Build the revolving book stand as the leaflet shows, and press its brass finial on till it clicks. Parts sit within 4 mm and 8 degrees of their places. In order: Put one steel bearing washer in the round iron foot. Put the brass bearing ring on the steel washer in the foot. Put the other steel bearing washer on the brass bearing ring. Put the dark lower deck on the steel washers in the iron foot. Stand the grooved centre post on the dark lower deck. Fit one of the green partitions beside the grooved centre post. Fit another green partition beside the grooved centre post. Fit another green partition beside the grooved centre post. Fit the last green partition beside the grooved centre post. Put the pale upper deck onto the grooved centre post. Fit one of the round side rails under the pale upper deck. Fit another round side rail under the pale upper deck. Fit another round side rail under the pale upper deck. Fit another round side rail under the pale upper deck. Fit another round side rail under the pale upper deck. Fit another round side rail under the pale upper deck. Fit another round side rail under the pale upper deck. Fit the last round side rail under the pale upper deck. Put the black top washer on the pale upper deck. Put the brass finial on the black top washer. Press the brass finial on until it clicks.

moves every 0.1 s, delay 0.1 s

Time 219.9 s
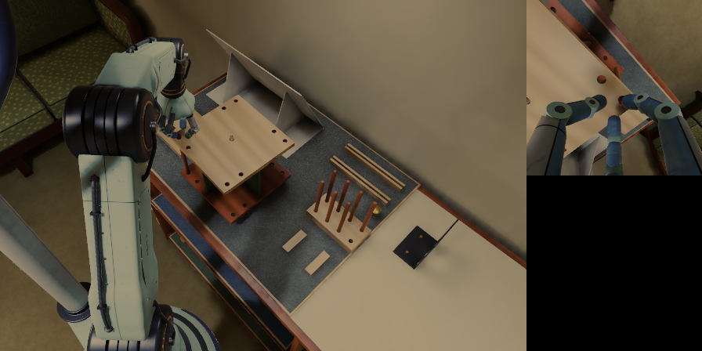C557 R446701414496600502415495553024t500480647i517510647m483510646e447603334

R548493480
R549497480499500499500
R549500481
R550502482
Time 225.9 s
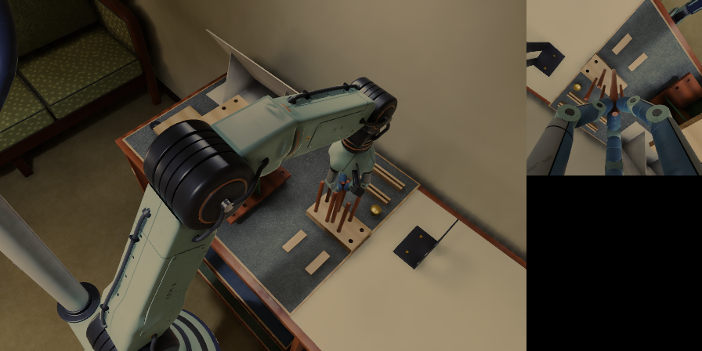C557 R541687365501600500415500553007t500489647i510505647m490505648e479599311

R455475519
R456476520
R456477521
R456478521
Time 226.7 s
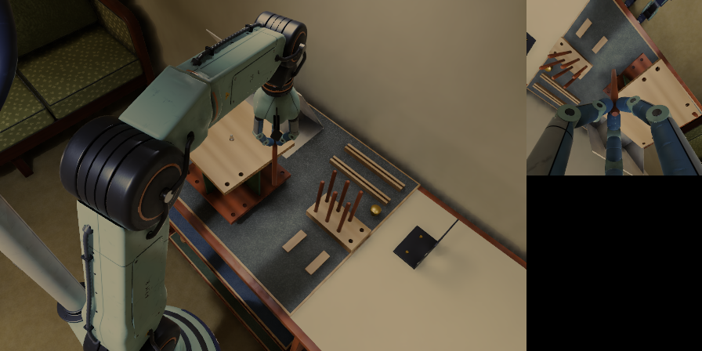C557 R503666382500600500415501553007t500489647i510505647m490505648e461591307

R455480522
R455482522
R454485523
R454490523
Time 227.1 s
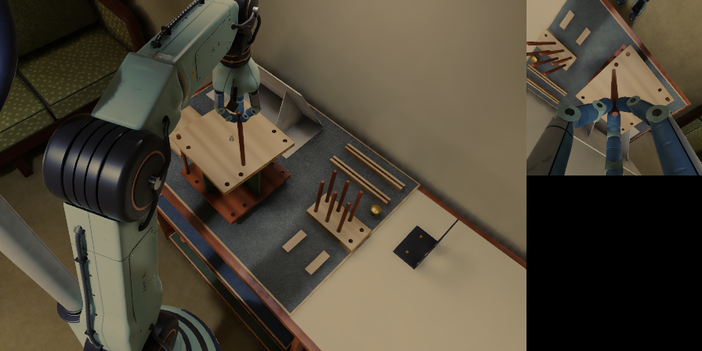C557 R483658391500600500415501553007t500489647i510505647m490505648e456591308

R453495523
R453499522
R453505522
R455511521
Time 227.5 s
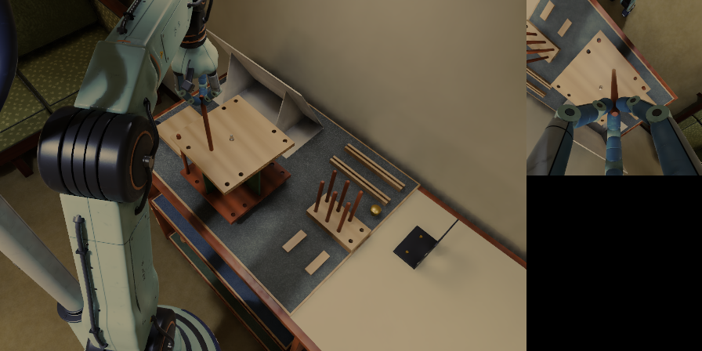C557 R460656402500600499415501553007t500489647i510505647m490505648e450593316

R464513517
R475512512
R488507506
R497502501501500500500
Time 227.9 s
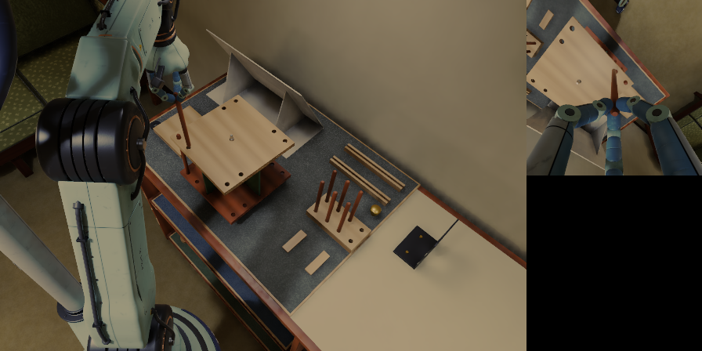C557 R448661408500600499415500553007t500489647i510505647m490505648e447595321

R500500500
hold
hold
R499502504501500501500
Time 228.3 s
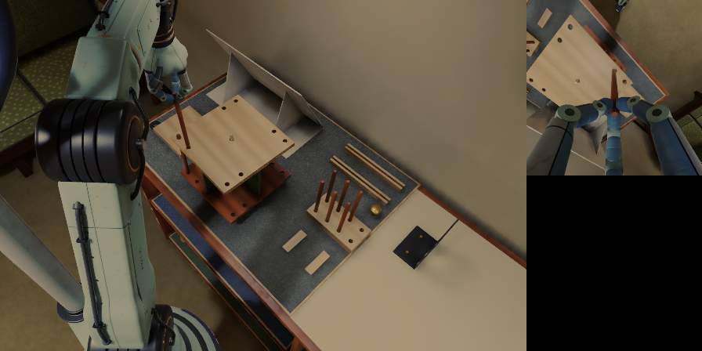C557 R448661408500600500415500553007t500489647i510505647m490505648e447595320

R499505506
R500505505
R500504502
R500503500
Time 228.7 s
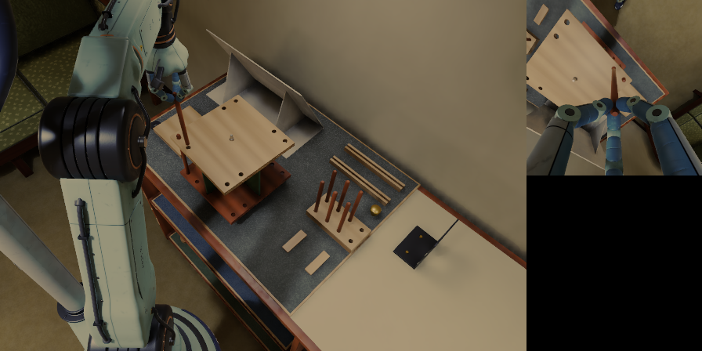C557 R448663410499600501415499553007t500489647i510505647m490505648e447596322

R500504499
R500505499
R500506500
R500507500
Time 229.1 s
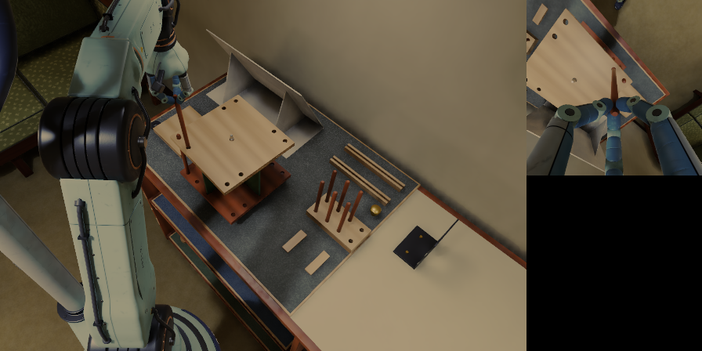C557 R448665409499600501415499553007t500489647i510505647m490505648e447596322

R500507500
R500504500
hold
hold
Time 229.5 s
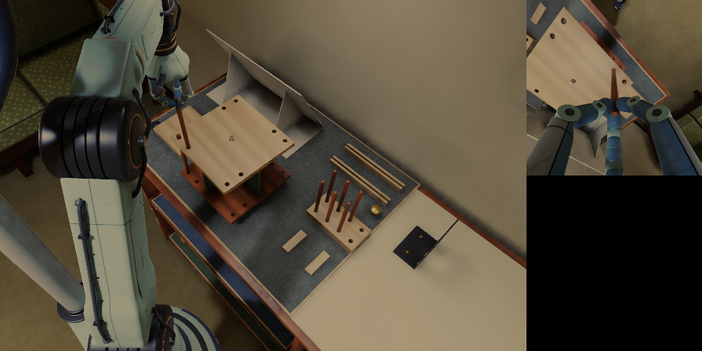C557 R448667409499600501415499553007t500489647i510505647m490505648e447596322

R501509499500500501500
R501520499
R501532499
R501541499
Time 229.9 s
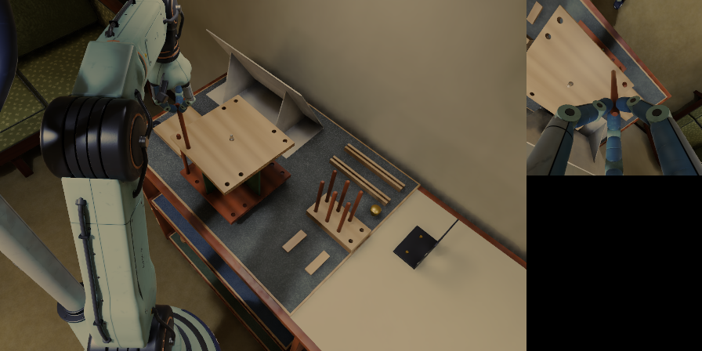C557 R448673409499600501415498553007t500489647i510505647m490505648e448596322

R500547499
R500548499501500500500
R500540499
R500528499
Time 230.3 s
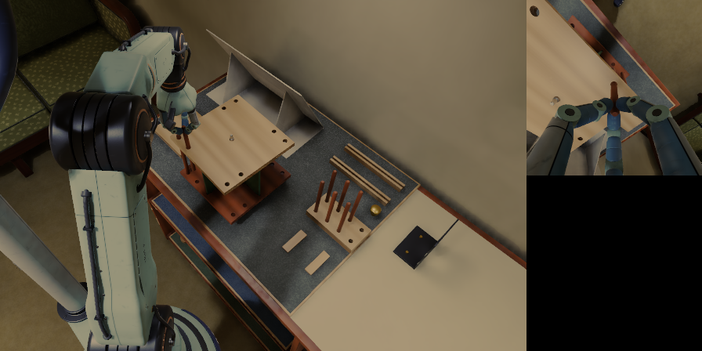C557 R448695408499600501415498553007t500489647i510505647m490505648e448598327

R500515499
R500505500
hold
hold
R500506500
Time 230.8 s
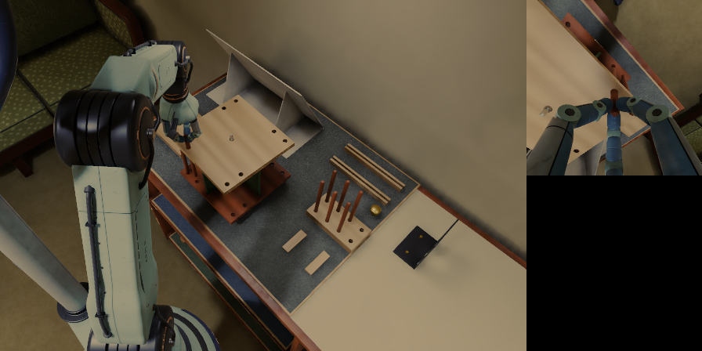C557 R448699408499600501415498553007t500489647i510505647m490505648e448599328

R500512499
R500514500
R500514500
R500513500
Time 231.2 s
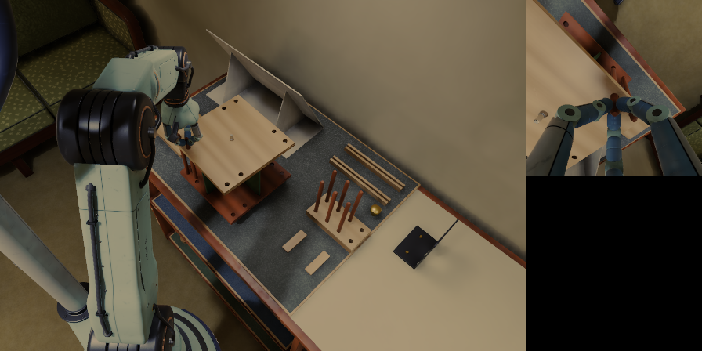C557 R448704408499600501415498553007t500489647i510505647m490505648e448600330

R500510499
R501506498501500500500
R501502497502500501500
R501501496502500501500
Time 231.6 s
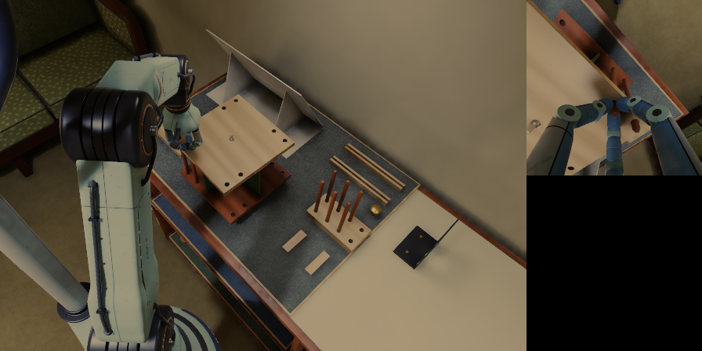C557 R448707408499600502415498553007t500490647i510506647m490506648e448601331

R501500496502500501500
hold
hold
hold
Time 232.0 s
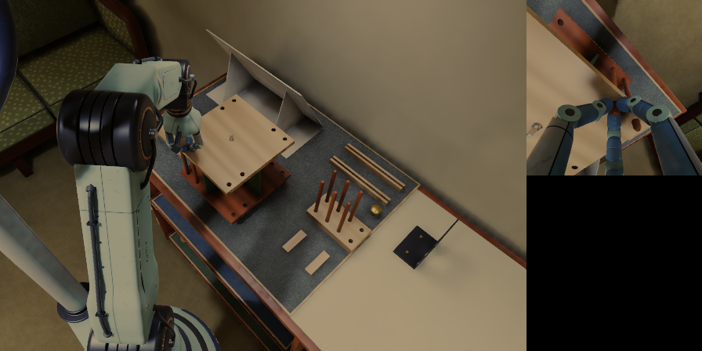C557 R449707406497600505415495552007t500490647i510506647m490506648e449599328

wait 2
Rt500501500i499500500m501500500
Rt500501500i499500500m501500500
R500500500t500498500i502501500m498501500
Rt500496499i503502499m497502499
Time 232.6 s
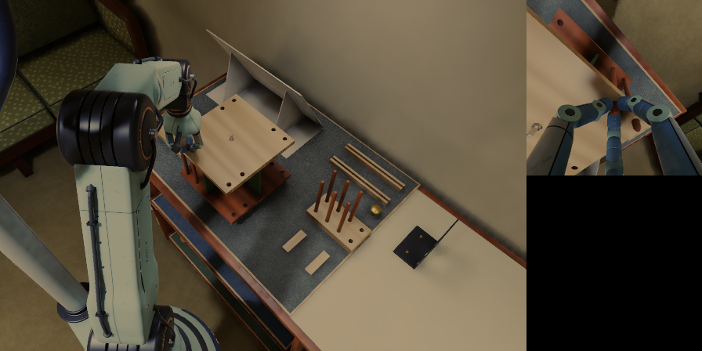C557 R449707406497600505415495553009t500489647i511506648m489506648e449599329

Rt500493499i505503499m494503499
Rt500493500i505503499m495503499
Rt500494500m497502499
Rt500495501i501501500m500500499
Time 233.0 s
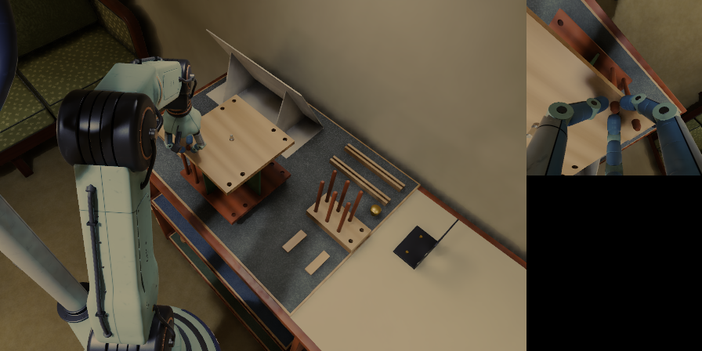C557 R449707406497600505415495553021t500482646i516509646m483509647e449599328

Rm501500500
R500499500i499500500
Rt500498501
R500498500t500500501
Rt500503500
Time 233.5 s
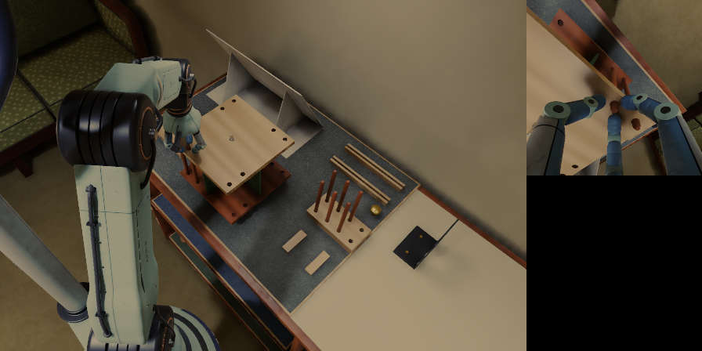C557 R449707406497600505415495553023t500479647i516509646m484509647e449599328

hold
hold
hold
R507489497t500498500i502501500m498501500
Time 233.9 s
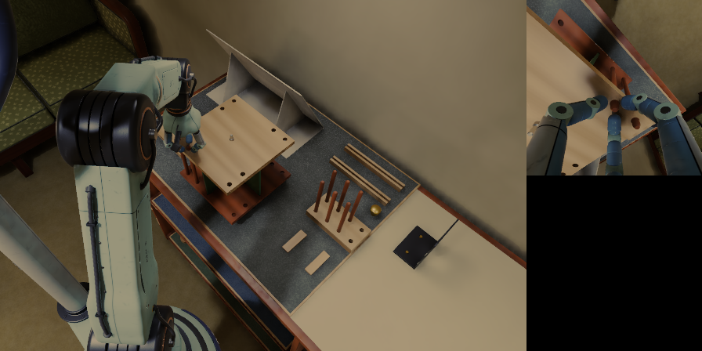C557 R449706406497600505415495553021t500482647i516509646m484509647e449599328

R516480493
R529480486t500498500
R540488480
R547495479
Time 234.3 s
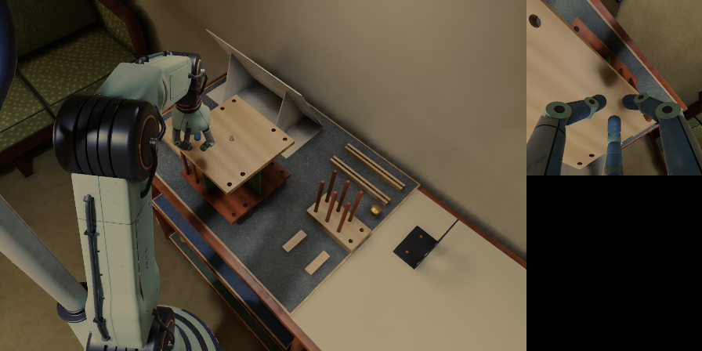C557 R458699402497600505415495552024t500480647i518510646m483510647e451597323

R549500481
R549503482
R549504482
R549505483
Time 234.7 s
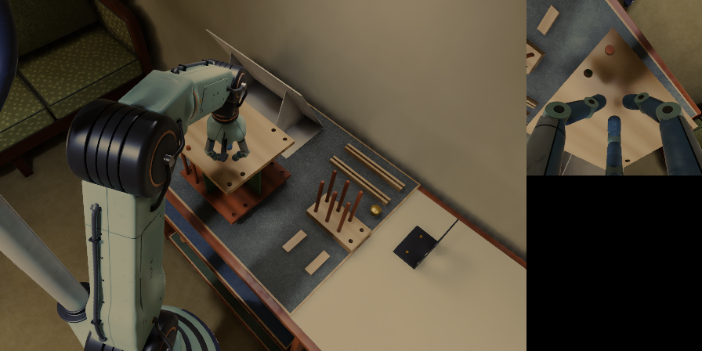C557 R479699394496600505415494552025t500480647i518510646m482510647e457595318

R548506483
R548507483
R549508484
R549509484
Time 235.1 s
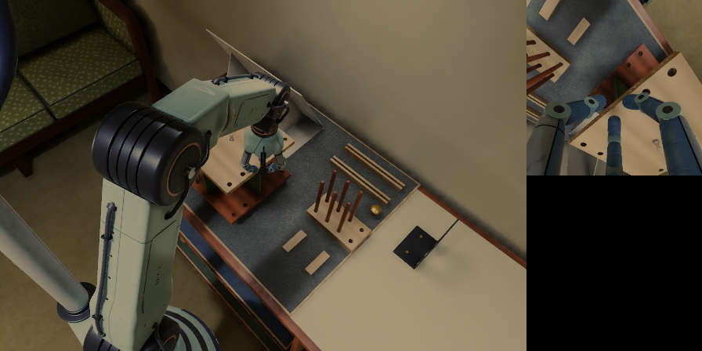C557 R501702386496600505415494552025t500480647i518510646m482510647e465596317

R549509484
R548509483499500498500
R549509484498500498500
R548509484498500498500
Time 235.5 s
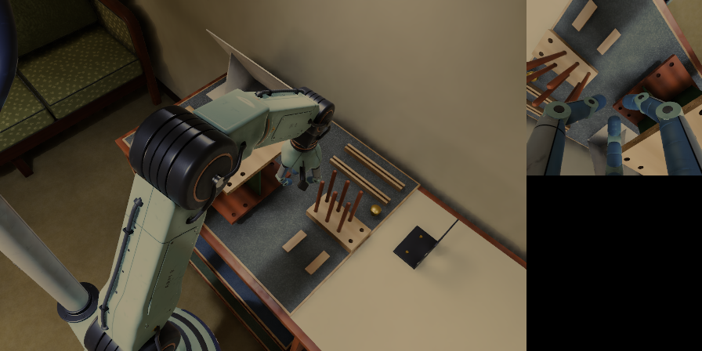C557 R525707378497600504415496552025t500480647i518510646m482510647e477601319

R548510484498500498500
R549510484498500498500
R547509485498500498500
R537507488
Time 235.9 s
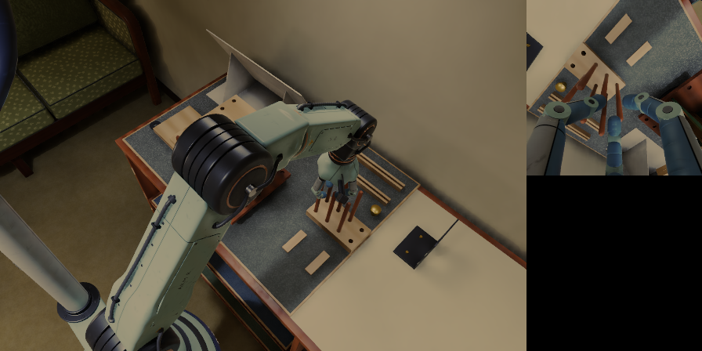C557 R543710372499600501415498552025t500480647i518510646m482510647e485606320

R527506491499500499500
R514503495
hold
hold
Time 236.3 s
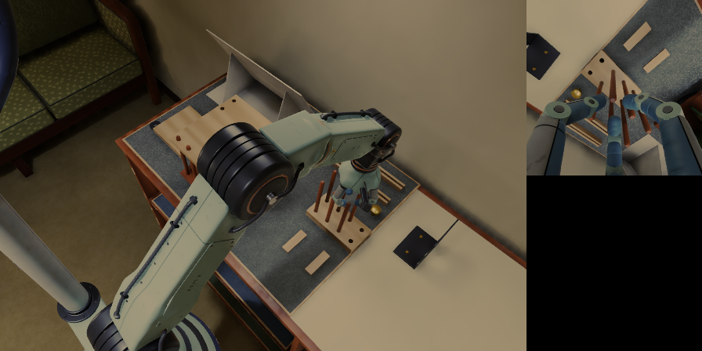C557 R553712369499600500415499552025t500480647i518510646m482510647e492611321

hold
R501507501
R502515502
R501518501
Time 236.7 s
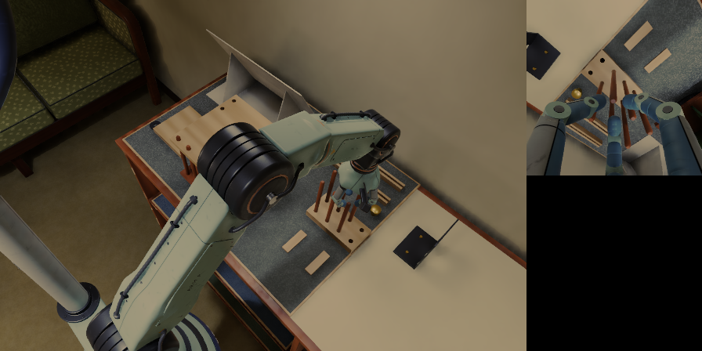C557 R553714369500600500415500552025t500480647i518510646m482510647e492611321

R500517501
R500511500
R500505500
R500501500
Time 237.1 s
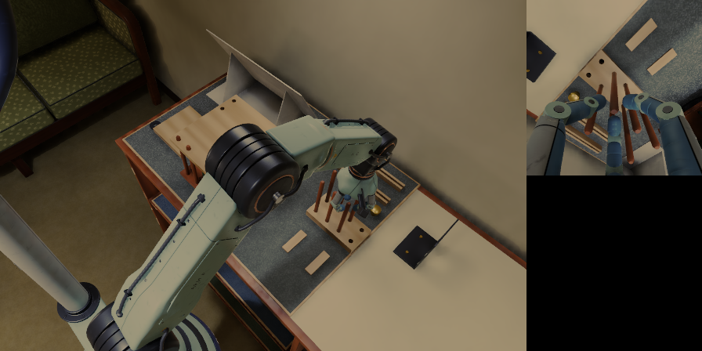C557 R554720370500600500415500552025t500480647i518510646m482510647e494614323

hold
hold
Rt500510500i492496501m508495500
hold
Ri492495500m508495500
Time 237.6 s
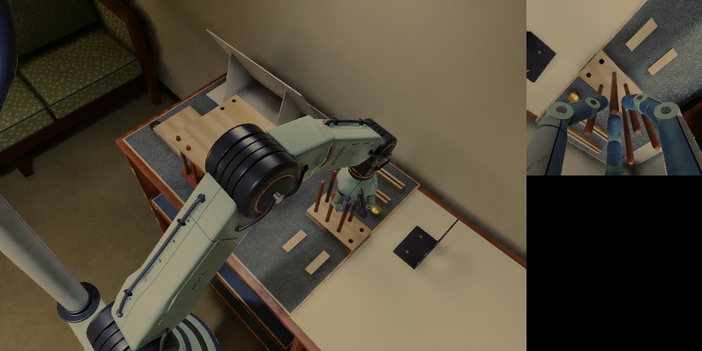C557 R554720370500600500415500552013t500487647i513508648m487507647e494614323

Rt500503500
Rt500503499i495496498m505498499
Rt500505499i492495497m507497498
Rt500507498i490494495m509496496
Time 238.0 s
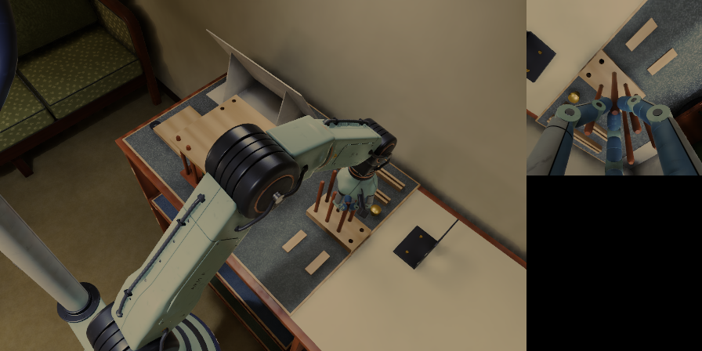C557 R554720370500600500415500552009t500488647i511506648m489506648e494614323

Rt500508497i488494493m510495495
Rt500508496i486493492m511495493
Rt500509494
hold
hold
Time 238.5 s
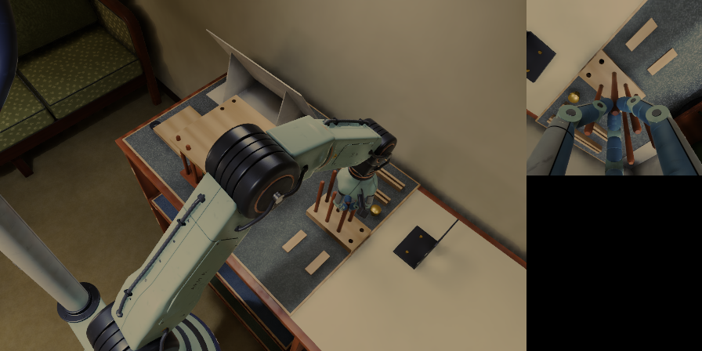C557 R554720370500600500415500552007t500490647i510506648m490506647e494614323

hold
hold
R500488500
R499475500
R496468500
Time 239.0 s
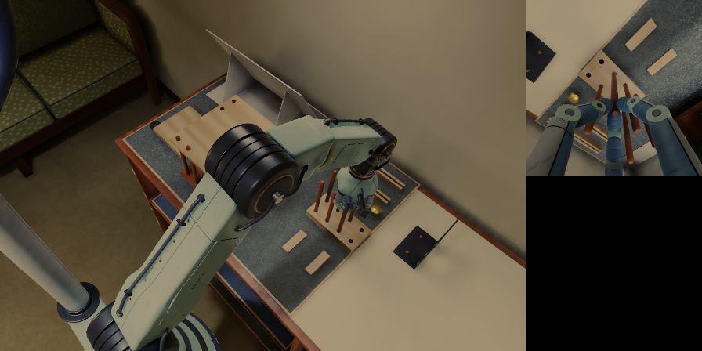C557 R554719370500600500415500552007t500490646i510506648m490506647e494613322

R491468501
R479468503
R467469505
R461469506
